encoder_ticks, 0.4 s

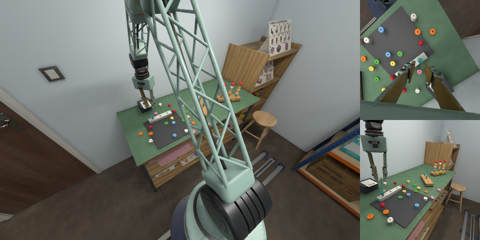R joints 2 39 102 -1 40 44, 800 -28 184, -1 -1 -100, 71 71 -2, 36. Torso joints 155. Camera 48 167 785, 59 -37 -72, -54 -84 0
2069,2492,3210,2037,2498,2549,36,155

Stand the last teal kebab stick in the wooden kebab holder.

2072,2527,3231,2045,2434,2539,36,155
